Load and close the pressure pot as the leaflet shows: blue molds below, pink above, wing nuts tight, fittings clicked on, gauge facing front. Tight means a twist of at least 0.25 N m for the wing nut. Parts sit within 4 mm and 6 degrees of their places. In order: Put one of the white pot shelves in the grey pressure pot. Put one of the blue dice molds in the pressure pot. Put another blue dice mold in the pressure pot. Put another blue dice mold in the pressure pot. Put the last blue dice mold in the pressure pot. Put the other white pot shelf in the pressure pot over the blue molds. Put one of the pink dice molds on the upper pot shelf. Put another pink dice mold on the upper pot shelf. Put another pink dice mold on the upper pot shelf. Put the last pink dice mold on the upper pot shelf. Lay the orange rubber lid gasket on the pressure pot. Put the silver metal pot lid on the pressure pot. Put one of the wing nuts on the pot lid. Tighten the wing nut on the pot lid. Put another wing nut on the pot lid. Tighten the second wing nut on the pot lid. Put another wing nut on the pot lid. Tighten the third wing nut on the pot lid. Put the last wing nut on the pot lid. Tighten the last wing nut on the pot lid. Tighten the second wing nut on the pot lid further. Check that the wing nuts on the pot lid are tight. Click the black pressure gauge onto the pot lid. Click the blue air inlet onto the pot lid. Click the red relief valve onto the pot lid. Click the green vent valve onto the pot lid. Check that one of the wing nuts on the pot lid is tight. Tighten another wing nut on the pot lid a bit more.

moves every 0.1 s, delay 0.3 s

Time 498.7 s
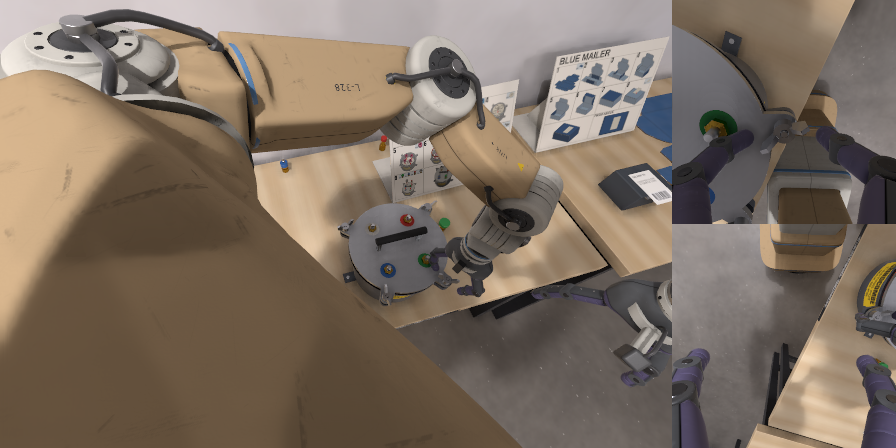C560 R595615270500600500443500582126t500426646i500574647e604533220 L567657306500600499578500438057t500537646i500464646e527557325 E555560

L499499500500447500500
L499499500500446500500
L498499499500448500500
L498499498500447500500
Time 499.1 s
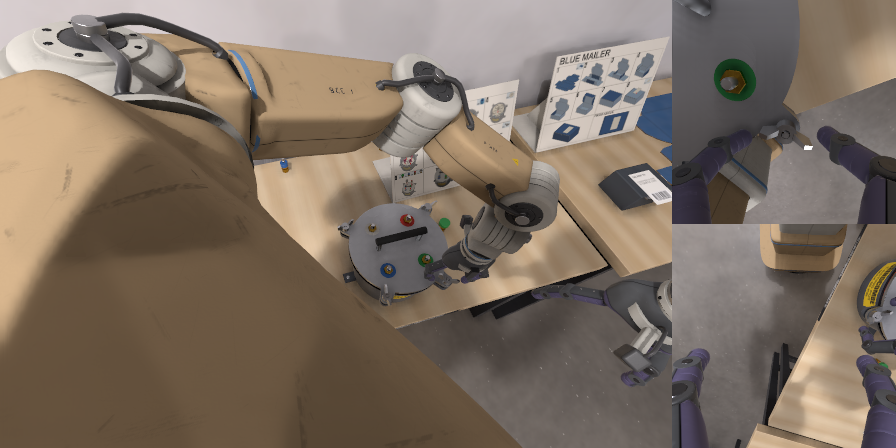C560 R595615270500600500443500582126t500426646i500574647e604533220 L567657306500600500599500513057t500538646i500464646e524562326 E555560

L498500499501447500500
L498501499501447500500
L499501499500446500500
L499501500500449500500
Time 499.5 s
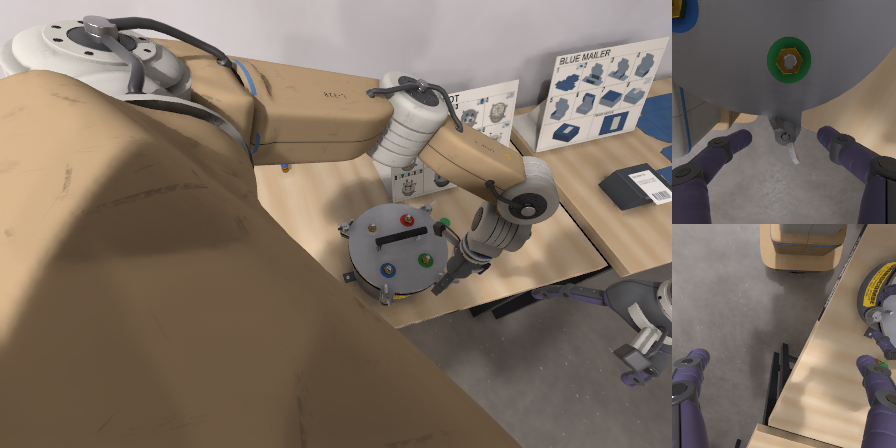C560 R595615270500600500443500582126t500426646i500574647e604533220 L567658306500600500560500580057t500538646i500464646e522567325 E555560

L499501499500458500500
L499500499500470499500
L499500499500483499500
hold
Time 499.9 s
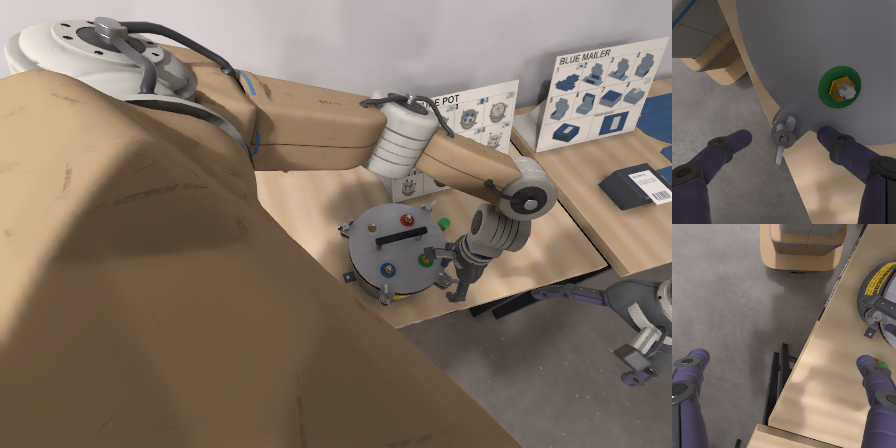C560 R595615270500600500443500582126t500426646i500574647e604533220 L567659306500600500487500599057t500538646i500464646e521571323 E555560

hold
Lt500494500i500506500
L499498500500501500500t500488500i500512500
Lt500488500i500512500
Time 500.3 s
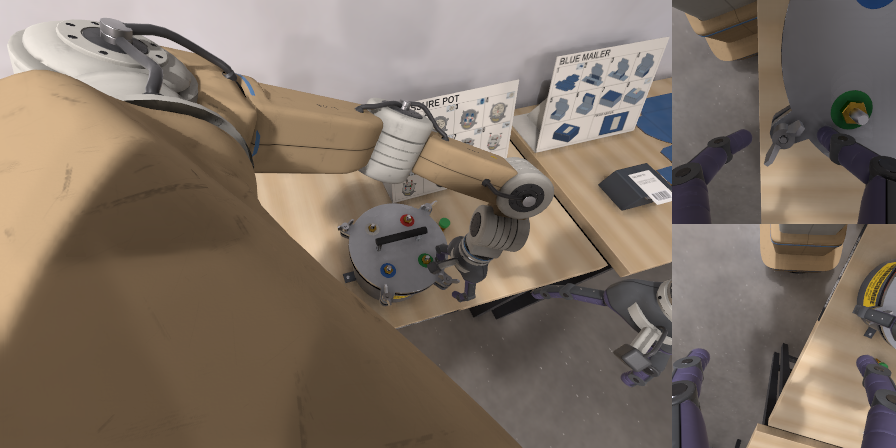C560 R595615270500600500443500582126t500426646i500574647e604533220 L567659306501600500466500594057t500538646i500464646e520571323 E555560

L499499499500502500500t500488500i500512500
Lt500488500i500512500
L499498499500502500500t500497499i500505499
L498499499500508500500t500487495i500520492
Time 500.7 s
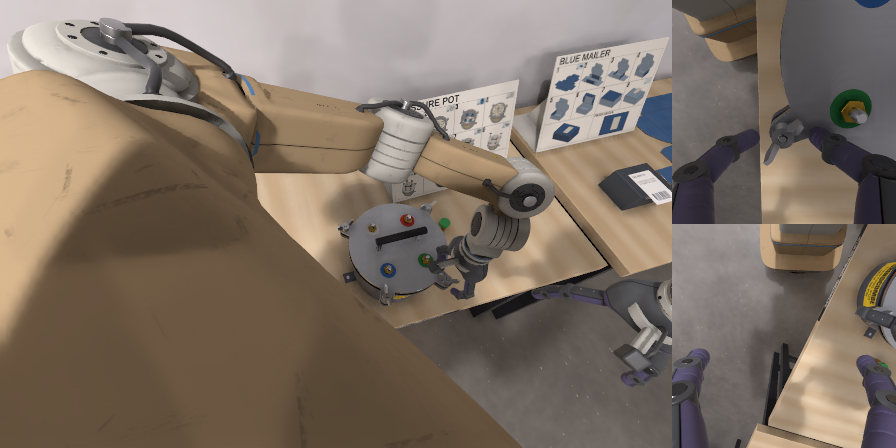C560 R595615270500600500443500582126t500426646i500574647e604533220 L567659307500600500467500594039t500528646i500473647e521571323 E555560

L498499500500516500500t500476489i500534482
L498498500500526500500t500498501i500497501
L498498500500533500500t500495498i500512496
L498498500500536500500t500484492i500528485
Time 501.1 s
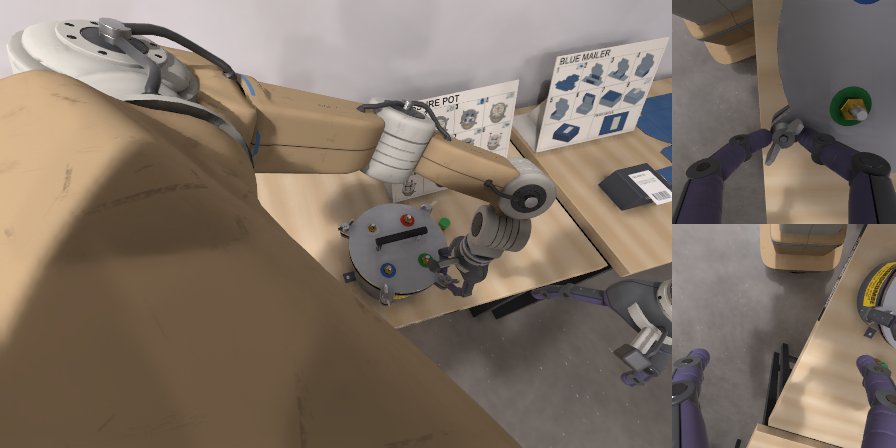C560 R595615270500600500443500582126t500426646i500574647e604533220 L567659306500600500476500597015t500516644i500485645e521571323 E555560

L499498499500537500500t500477488i500537478
L499498500500537500500t500481491i500531483
L499498500500536499500t500485494i500525489
L498498500500536499500t500489496i500518493
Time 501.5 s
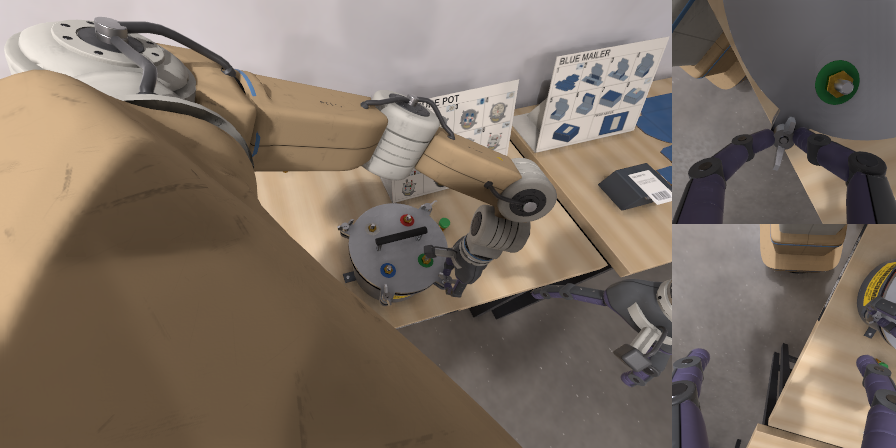C560 R595615270500600500443500582126t500426646i500574647e604533220 L567659306500600500518500598013t500515644i500485645e522569324 E555560

L498498500500537500500t500487495i500522490
L499498499500537500500t500485493i500525487
L499499499500537500500t500490496i500517493
L499498500500536500500t500492497i500514495
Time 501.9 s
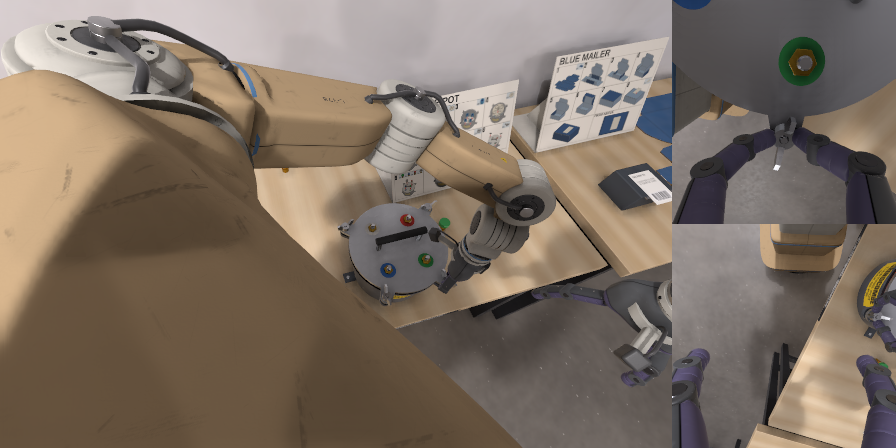C560 R595615270500600500443500582126t500426646i500574647e604533220 L567659306501600500572500569013t500515645i500486645e523566325 E555560

L499498500500536500500t500493497i500513495
L499498499500529500500
L498498499500521500500i500513495
L498498499500511500500t500493498
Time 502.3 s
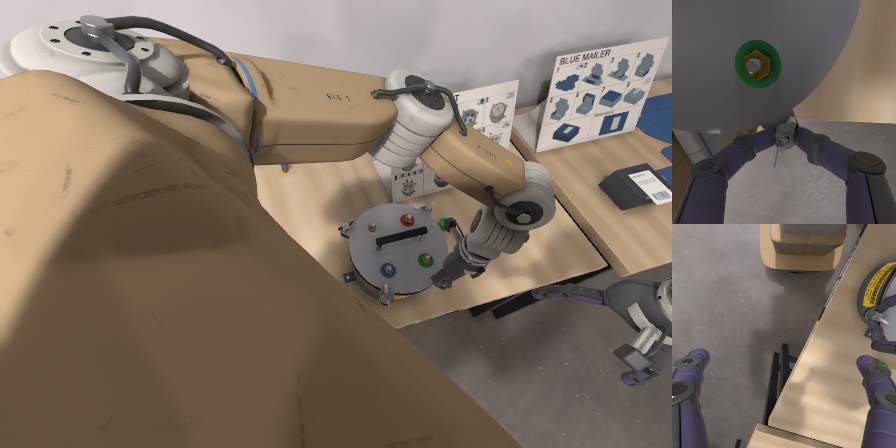C560 R595615270500600500443500582126t500426646i500574647e604533220 L567659306500600499596500528013t500516645i500486645e524563325 E555560

Li500512495
hold
Lt500492497i500513495
L499499499500502500500t500489496i500517493
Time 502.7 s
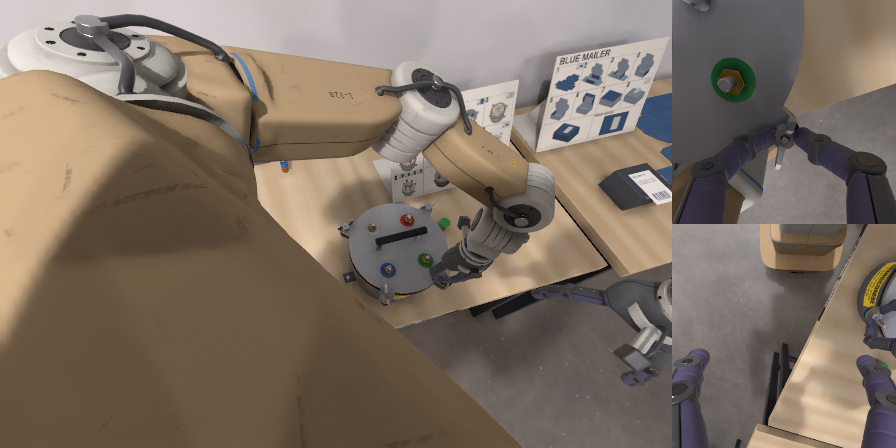C560 R595615270500600500443500582126t500426646i500574647e604533220 L567659306500600499600500495014t500516645i500486646e525562324 E555560

L499499499500509500500t500487494i500519491
L498498499500518500500t500490496i500516493
L498498499500529500500t500495498i500510496
L499498499500537500500
L498498499500541500500
